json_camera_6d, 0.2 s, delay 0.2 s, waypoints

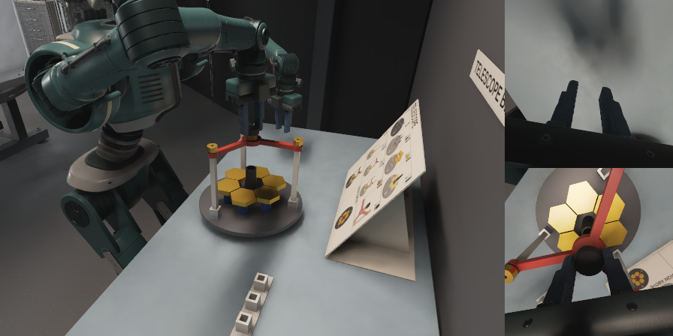R -2 -97 850, 0 88 48, 76 -32 57, 34. L 102 -136 1188, -1 87 50, 65 38 -65, 28. Base. Camera 1382, 1 -87 -50
{"right": {"position": [-0.002, -0.097, 0.850], "rotation": [-0.655, -0.362, 0.663, 0.755, -0.318, 0.573], "gripper": 0.034}, "left": {"position": [0.102, -0.136, 1.188], "rotation": [0.756, -0.319, 0.572, 0.655, 0.384, -0.651], "gripper": 0.028}, "base": [0.000, 0.000, 0.000]}

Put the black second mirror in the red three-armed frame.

{"right": {"position": [-0.002, -0.091, 0.854], "rotation": [-0.656, -0.365, 0.661, 0.754, -0.313, 0.577], "gripper": 0.000}, "left": {"position": [0.102, -0.137, 1.187], "rotation": [0.753, -0.325, 0.572, 0.658, 0.385, -0.647], "gripper": 0.028}, "base": [0.000, 0.000, 0.000]}
